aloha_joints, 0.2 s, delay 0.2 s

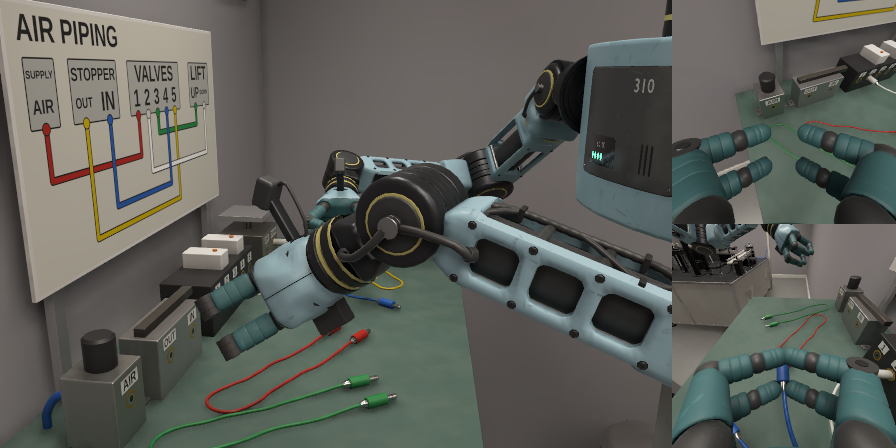R joints 9 51 -10 101 116 -71 16, 458 -185 115, 14 92 -36, 99 -15 0, 0, tips 19 -4 109, 19 6 110, -19 9 110, -19 -11 110. L joints 37 50 -35 106 64 -51 88, 599 170 152, 65 -50 -58, -61 -79 1, 22, tips 19 19 109, 19 -19 109, -19 -19 109, -19 19 109. Torso joints 706. Base. Camera 561 695 380, -11 -96 -25, -99 11 0
[0.643, 0.876, -0.609, 1.856, 1.110, -0.894, 1.541, 0.20, 0.019, 0.019, 0.109, 0.019, -0.019, 0.109, -0.019, -0.019, 0.109, -0.019, 0.019, 0.109, 0.153, 0.883, -0.178, 1.760, 2.026, -1.238, 0.286, 0.00, 0.019, -0.004, 0.109, 0.019, 0.006, 0.110, -0.019, 0.009, 0.110, -0.019, -0.011, 0.110, 0.706, 0.000, 0.000, 0.000]

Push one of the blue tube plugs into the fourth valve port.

[0.646, 0.875, -0.609, 1.856, 1.110, -0.897, 1.543, 0.20, 0.019, 0.019, 0.109, 0.019, -0.019, 0.109, -0.019, -0.019, 0.109, -0.019, 0.020, 0.109, -0.169, 1.016, -0.045, 2.070, 1.746, -0.595, 0.740, 0.00, 0.019, 0.004, 0.102, 0.019, -0.008, 0.098, -0.019, -0.004, 0.099, -0.019, 0.003, 0.099, 0.705, 0.000, 0.000, 0.000]
